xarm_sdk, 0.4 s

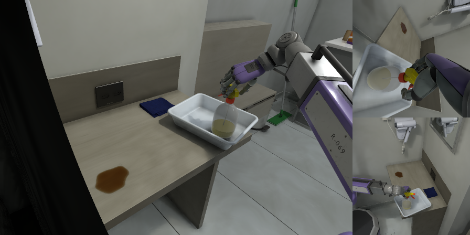R 597 -265 182, 39 -14 -91, 33 94 0, 55, tips 15 12 122, 21 82 123, 4 83 123, -12 83 120, -27 84 106. Camera 195 404 534, 60 -59 -54, -65 -75 9
arm.set_servo_cartesian([596.9, -264.9, 182.5, -179.9, 24.8, 160.5])
arm.set_gripper_position(504)
arm.move_thumb(14.8, 12.4, 121.8)
arm.move_index(21.2, 82.3, 122.8)
arm.move_middle(4.0, 82.7, 123.1)
arm.move_ring(-12.0, 83.0, 119.7)
arm.move_little(-27.5, 84.3, 105.7)

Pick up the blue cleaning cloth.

arm.set_servo_cartesian([593.9, -252.3, 230.5, -179.9, 23.3, 157.3])
arm.set_gripper_position(511)
arm.move_thumb(14.9, 12.1, 121.8)
arm.move_index(20.6, 82.9, 122.8)
arm.move_middle(3.7, 83.3, 123.0)
arm.move_ring(-12.0, 83.3, 119.7)
arm.move_little(-27.2, 84.5, 105.7)
